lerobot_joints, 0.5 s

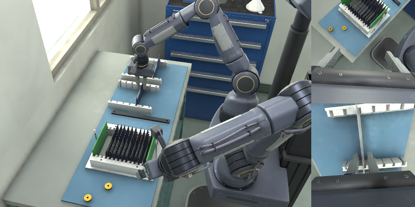R joints 2 36 3 90 -26 57 -73, 513 -226 78, 0 0 -100, 100 -1 0, 20. L joints 24 -15 -11 107 13 76 -93, 310 351 272, 33 -42 -85, -79 -61 0, 110. Torso joints 532. Base. Camera 197 908 1058, 16 -72 -68, -98 -22 0
{"right_j1.pos": 1.6, "right_j2.pos": 35.7, "right_j3.pos": 3.4, "right_j4.pos": 90.1, "right_j5.pos": -26.3, "right_j6.pos": 57.3, "right_j7.pos": -73.5, "right_grip.pos": 18, "left_j1.pos": 24.2, "left_j2.pos": -15.0, "left_j3.pos": -11.4, "left_j4.pos": 106.5, "left_j5.pos": 13.4, "left_j6.pos": 76.4, "left_j7.pos": -92.8, "left_grip.pos": 100, "t1.pos": 531.9, "forward.pos": 0.0, "left.pos": 0.0, "turn_left.pos": 0.0}

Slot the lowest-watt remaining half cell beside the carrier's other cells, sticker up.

{"right_j1.pos": 1.6, "right_j2.pos": 35.8, "right_j3.pos": 3.5, "right_j4.pos": 90.0, "right_j5.pos": -26.2, "right_j6.pos": 57.5, "right_j7.pos": -73.5, "right_grip.pos": 0, "left_j1.pos": 24.2, "left_j2.pos": -15.0, "left_j3.pos": -11.3, "left_j4.pos": 106.5, "left_j5.pos": 13.4, "left_j6.pos": 76.3, "left_j7.pos": -92.8, "left_grip.pos": 100, "t1.pos": 531.9, "forward.pos": 0.0, "left.pos": 0.1, "turn_left.pos": 0.0}
